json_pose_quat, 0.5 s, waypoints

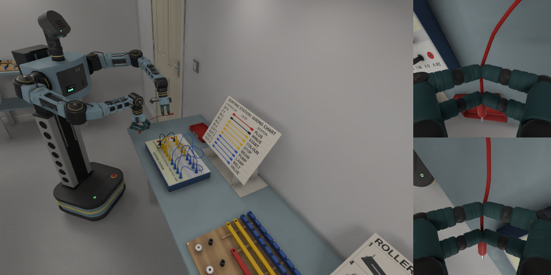R 506 29 74, 3 7 -100, 95 31 5, 0, tips 19 -4 109, 19 7 109, -19 6 108, -19 -7 108. L 610 183 118, 25 -22 -94, -40 86 -31, 0, tips 19 5 109, 19 -7 109, -19 -6 108, -19 7 108. Base. Camera 1132 -974 862, -16 80 -58, 96 26 9
{"right": {"position": [0.506, 0.029, 0.074], "rotation": [0.008, -0.585, -0.810, -0.039], "gripper": 0.000, "thumb": [0.019, -0.004, 0.109], "index": [0.019, 0.007, 0.109], "middle": [-0.019, 0.006, 0.108], "ring": [-0.019, -0.007, 0.108]}, "left": {"position": [0.610, 0.183, 0.118], "rotation": [0.098, -0.221, 0.961, -0.138], "gripper": 0.000, "thumb": [0.019, 0.005, 0.109], "index": [0.019, -0.007, 0.109], "middle": [-0.019, -0.006, 0.108], "ring": [-0.019, 0.007, 0.108]}, "base": [0.000, 0.000, 0.000]}

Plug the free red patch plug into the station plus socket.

{"right": {"position": [0.528, 0.011, 0.113], "rotation": [0.066, -0.686, -0.680, -0.251], "thumb": [0.019, 0.009, 0.097], "index": [0.019, -0.013, 0.089], "middle": [-0.019, -0.011, 0.091], "ring": [-0.019, 0.010, 0.091]}, "left": {"position": [0.633, 0.159, 0.161], "rotation": [0.116, -0.483, 0.776, -0.388], "thumb": [0.019, -0.008, 0.096], "index": [0.019, 0.013, 0.089], "middle": [-0.019, 0.011, 0.090], "ring": [-0.019, -0.010, 0.091]}}
